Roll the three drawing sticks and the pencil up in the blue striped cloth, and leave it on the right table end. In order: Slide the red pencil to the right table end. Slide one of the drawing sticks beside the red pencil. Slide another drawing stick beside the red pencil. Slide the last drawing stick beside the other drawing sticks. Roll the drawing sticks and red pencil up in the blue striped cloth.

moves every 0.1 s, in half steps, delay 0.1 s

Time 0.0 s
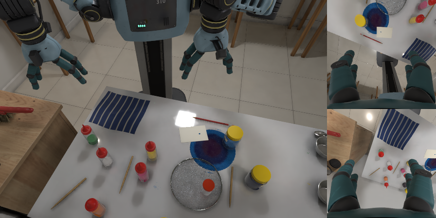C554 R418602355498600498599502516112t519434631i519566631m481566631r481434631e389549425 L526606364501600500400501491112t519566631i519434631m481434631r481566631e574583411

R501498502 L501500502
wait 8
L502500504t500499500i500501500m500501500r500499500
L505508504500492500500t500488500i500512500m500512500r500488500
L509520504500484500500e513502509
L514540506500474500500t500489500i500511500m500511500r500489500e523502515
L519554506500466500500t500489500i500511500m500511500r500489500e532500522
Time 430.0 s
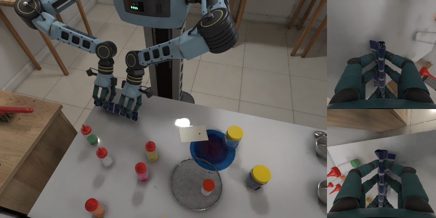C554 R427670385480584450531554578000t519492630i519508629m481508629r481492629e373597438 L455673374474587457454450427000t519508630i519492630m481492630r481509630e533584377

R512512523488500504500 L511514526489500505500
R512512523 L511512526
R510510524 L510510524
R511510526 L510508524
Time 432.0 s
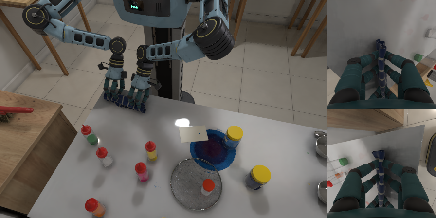C554 R433676401479582447530557577000t519492630i519508629m481508629r481492629e376604437 L461678389473585454454447428000t519508630i519492630m481492630r481509630e531590377

hold
hold
hold
hold
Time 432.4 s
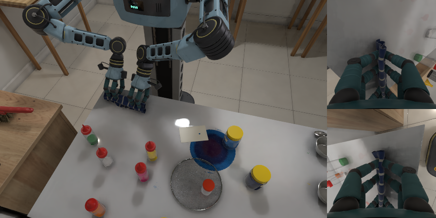C554 R433676400479582448530557577000t519492630i519508629m481508629r481492629e376604437 L461679389473585454454447428000t519508630i519492630m481492630r481509630e531590377

hold
hold
hold
hold
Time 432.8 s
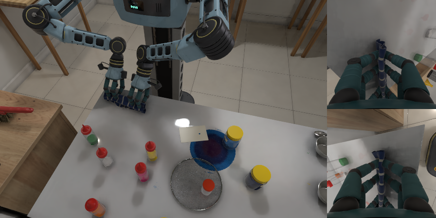C554 R433676400479582448530557577000t519492630i519508629m481508629r481492629e376604437 L461678389473585454454447428000t519508630i519492630m481492630r481509630e531590377

hold
hold
hold
hold
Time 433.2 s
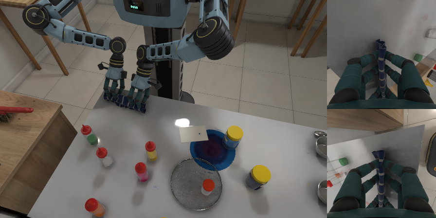C554 R433676401479582448530557577000t519492630i519508629m481508629r481492629e376604437 L461678389473585454454447428000t519508630i519492630m481492630r481509630e531590377

hold
hold
hold
hold
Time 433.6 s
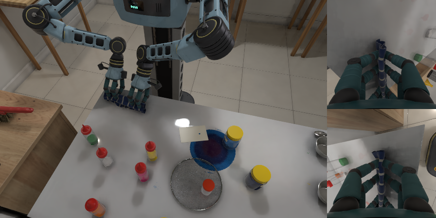C554 R433676400479582448530557577000t519492630i519508629m481508629r481492629e376604437 L461678389473585454454447428000t519508630i519492630m481492630r481509630e531590377

hold
hold
hold
hold
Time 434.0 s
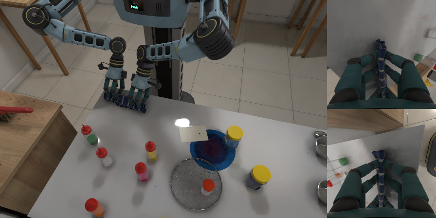C554 R433676400479582448530557577000t519492630i519508629m481508629r481492629e376604437 L461678389473585454454447428000t519508630i519492630m481492630r481509630e531590377

hold
hold
hold
hold
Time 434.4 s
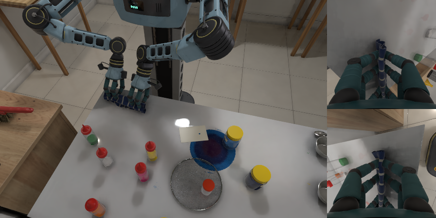C554 R433676400479582448530557577000t519492630i519508629m481508629r481492629e376604437 L461678389473585454454447428000t519508630i519492630m481492630r481509630e531590377

hold
hold
hold
hold
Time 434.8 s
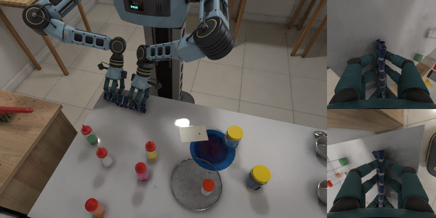C554 R433676401479582448530557577000t519492630i519508629m481508629r481492629e376604437 L461678389473585454454447428000t519508630i519492630m481492630r481509630e531590377

hold
hold
hold
hold
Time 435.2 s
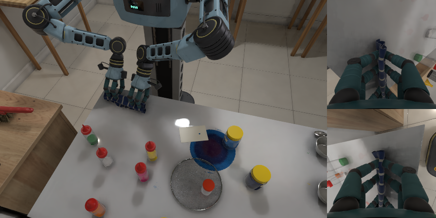C554 R433676401479582448530557577000t519492630i519508629m481508629r481492629e376604437 L461678389473585454454447428000t519508630i519492630m481492630r481509630e531590377

hold
hold
hold
hold
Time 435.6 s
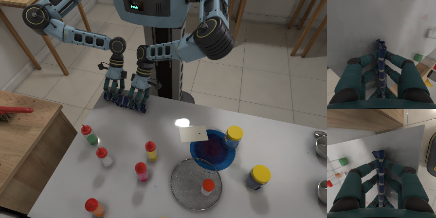C554 R433676401479582448530557577000t519492630i519508629m481508629r481492629e376604437 L461678389473585454454447428000t519508630i519492630m481492630r481509630e531590377

hold
hold
hold
hold
